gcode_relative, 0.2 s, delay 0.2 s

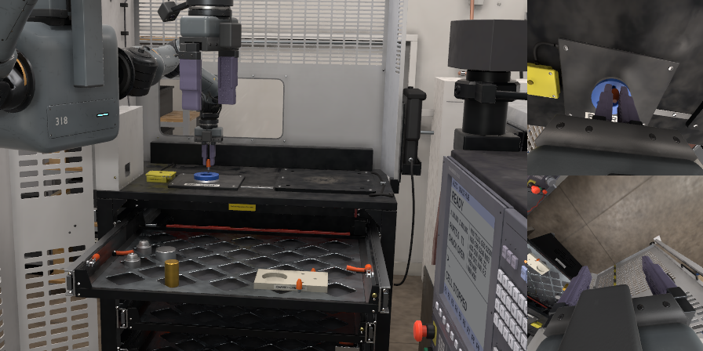R 579 -276 1628, 0 0 -100, 0 -100 0, 94. L -114 871 1282, 0 0 -100, 94 35 0, 15. Base. Camera 1120 -1177 1726, -44 88 -20, 89 45 2

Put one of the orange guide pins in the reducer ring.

T2 G91 G1 X-0.3 Y-0.4 Z-4.5 A0.0 B0.0 C0.0 S0.0
